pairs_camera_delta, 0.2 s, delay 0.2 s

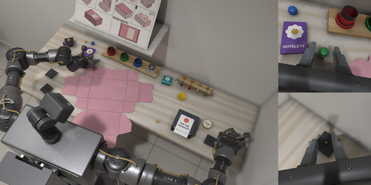R 534 243 1363, 66 7 75, 41 80 -43, 31. L -278 -211 1629, 39 -25 89, 84 48 -24, 39. Camera 2138, 3 -49 -87

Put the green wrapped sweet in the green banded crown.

L: position x=+2 y=+4 z=+10 rotation rx=+0.1 ry=+0.4 rz=-0.2 grip=-4
